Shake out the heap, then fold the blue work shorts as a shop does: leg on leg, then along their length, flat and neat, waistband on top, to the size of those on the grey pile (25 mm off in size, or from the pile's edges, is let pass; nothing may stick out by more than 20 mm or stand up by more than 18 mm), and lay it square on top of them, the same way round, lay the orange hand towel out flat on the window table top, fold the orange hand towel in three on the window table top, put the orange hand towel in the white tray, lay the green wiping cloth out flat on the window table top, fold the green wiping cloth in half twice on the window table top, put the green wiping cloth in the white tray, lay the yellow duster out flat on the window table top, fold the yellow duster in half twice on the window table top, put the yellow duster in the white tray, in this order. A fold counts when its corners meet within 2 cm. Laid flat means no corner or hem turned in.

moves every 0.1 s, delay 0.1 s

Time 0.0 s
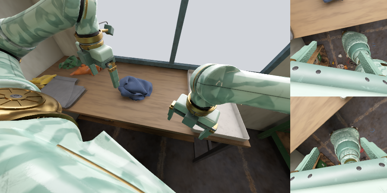C549 R538592293501600501581500441110e600528256 L465566328499600501581501441110e398536321 E537550

hold
B501502502
B505508509
B510515518
B514522526
R499500502 L499501502 B518529533
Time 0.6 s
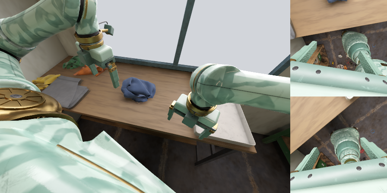C549 R538592293500600502581501441110e601528254 L465566328499600501581501441110e399536322 E537550

B521535540
B523539545
B525542548
B526544550
B526544550
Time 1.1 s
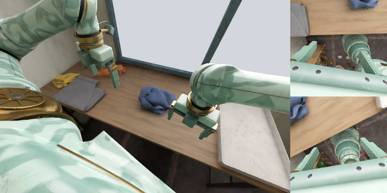C549 R538592293500600501581500441110e602528252 L465566328499600501581501441110e400536321 E537550

B526543549
B524540545
B521535540
B518529534
B514523526
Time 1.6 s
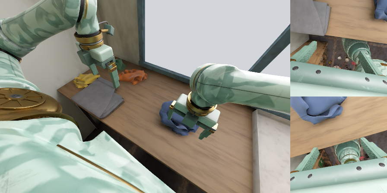C549 R538592293501600501581500441110e601528253 L465567328499600501581501441110e400536320 E537550

B510516518
B505508509
hold
hold
hold
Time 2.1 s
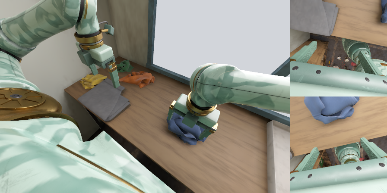C549 R538592293501600501581500441110e600528257 L465566328499600501581501441110e398536322 E537550

hold
hold
hold
hold
E488501
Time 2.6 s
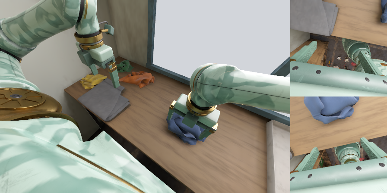C549 R538592293500600501581500441110e600528257 L465566328499600501581501441110e398536322 E537550

E462502
E428504
E400505
E388506
E395505
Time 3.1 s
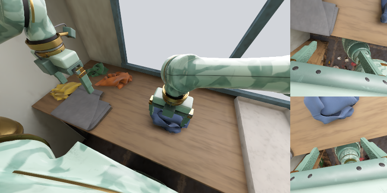C550 R518592301500600501595500468110e588528284 L438566312499600501595501467110e376536286 E519551

E421504
hold
hold
hold
hold
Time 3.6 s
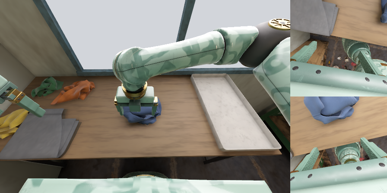C551 R495592302500600501600500501110e566527310 L416566287499600500600501500110e365536242 E500552

hold
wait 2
R504504504500497500496
R508508509500494500488
R513514514500491500500
R515517519500487500491
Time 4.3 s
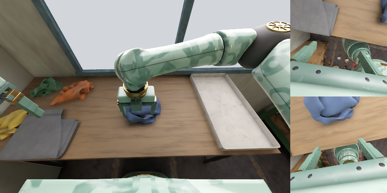C551 R496593304500600501600500506098e568529310 L415566286499600500600501501110e365536241 E500552

R518520521500486500500
R519520520500485500492
R520520520501485500500
R520519521501486500491
R520520521500486500500
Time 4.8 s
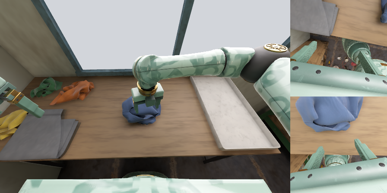C551 R505604315499600501595501531081e577541309 L415566286499600500600501501110e365536241 E500552

R519520520500485500492
R518520519501485500500
R517518518501486500496
R513515515500489500500
R509511511500493500500
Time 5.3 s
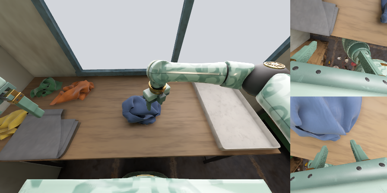C551 R515614326499600501583501556060e584551306 L415566286499600500600501501110e365536241 E500552

R505506506
R502501502501499500500
hold
hold
hold
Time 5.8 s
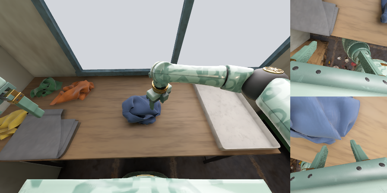C551 R518618329499600501579501561060e586553305 L415566286499600500600501501110e365536241 E500552

hold
hold
R499499499
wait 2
R500500500
hold
R500502500500500500503
R501507500500499500500
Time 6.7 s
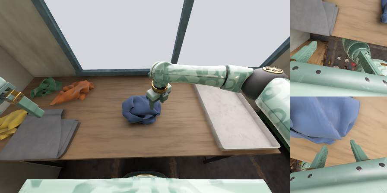C551 R518618329499600501579500561062e585553305 L415566286499600500600501501110e365536241 E500552

R502514500500498500494e500513497
R502520500500496500500
R502524501500496500500
R502526503500496500500
R501527503500496500496
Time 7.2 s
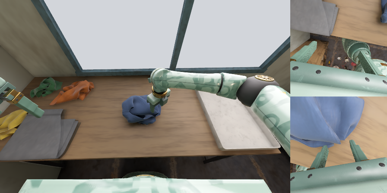C551 R519627329499600500576501565057e585559304 L415566286499600500600501501110e365536241 E500552

R500526502501496500500
R501522502501496500500
R501516501500497500500
R500509500
R500503500
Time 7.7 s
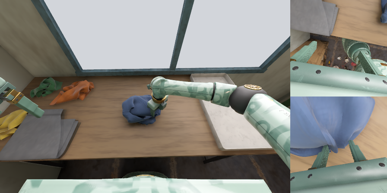C551 R519639331499600500571501570053e582567302 L415566286499600500600501501110e365536241 E500552

R500500500501500500497
R501499500501500500509
hold
hold
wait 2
R500500499500500500490
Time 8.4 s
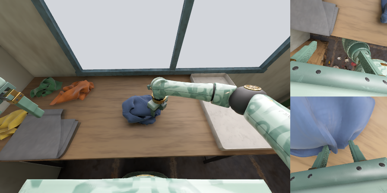C551 R519639331499600501571500570052e583567302 L415566286499600500600501501110e365536241 E500552

R500500499500500500490
R500500500500500500490
R500500500500500500490
hold
hold
R500499499500500500490
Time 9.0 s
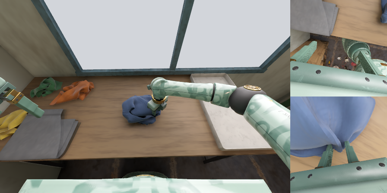C551 R519639331499600501571500570032e582567301 L415566286499600500600501501110e365536241 E500552

R500499500500500500490
R500499500500500500493
hold
hold
hold
R500500500500500500492
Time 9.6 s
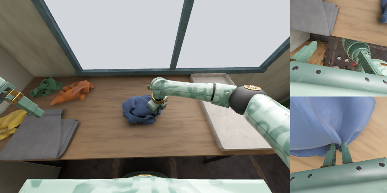C551 R519639331499600501571500570015e582567302 L415566286499600500600501501110e365536241 E500552

R500500500500500500492
R500500500500500500495
hold
hold
hold
